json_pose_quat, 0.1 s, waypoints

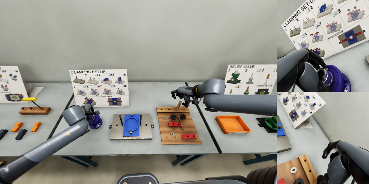R 500 -281 191, 0 0 -100, 89 45 0, 28, tips 17 16 108, 27 77 109, 6 44 75, -13 40 66. L 486 277 100, 0 0 -100, -96 -29 0, 57, tips 17 -10 123, 27 -83 125, 6 -83 125, -13 -40 67. Base. Head -4 47. Camera 130 -5 689, 68 -4 -73, -6 -100 0
{"right": {"position": [0.500, -0.281, 0.191], "rotation": [0.001, 0.523, 0.852, -0.001], "gripper": 0.028, "thumb": [0.017, 0.016, 0.108], "index": [0.027, 0.077, 0.109], "middle": [0.006, 0.044, 0.075], "ring": [-0.013, 0.040, 0.066]}, "left": {"position": [0.486, 0.277, 0.100], "rotation": [0.001, -0.804, 0.594, 0.001], "gripper": 0.057, "thumb": [0.017, -0.010, 0.123], "index": [0.027, -0.083, 0.125], "middle": [0.006, -0.083, 0.125], "ring": [-0.013, -0.040, 0.067]}, "base": [0.000, 0.000, 0.000], "head": [-0.064, 0.819]}

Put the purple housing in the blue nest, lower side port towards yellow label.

{"right": {"position": [0.500, -0.282, 0.191], "rotation": [0.001, 0.525, 0.851, -0.002], "gripper": 0.029, "index": [0.027, 0.077, 0.110], "middle": [0.006, 0.044, 0.074], "ring": [-0.013, 0.040, 0.067]}, "left": {"position": [0.486, 0.277, 0.101], "rotation": [-0.002, -0.803, 0.596, -0.001], "gripper": 0.044, "thumb": [0.016, -0.016, 0.124], "index": [0.027, -0.076, 0.125], "middle": [0.006, -0.076, 0.125], "ring": [-0.013, -0.040, 0.066]}, "base": [0.000, 0.000, -0.001], "head": [-0.081, 0.822]}
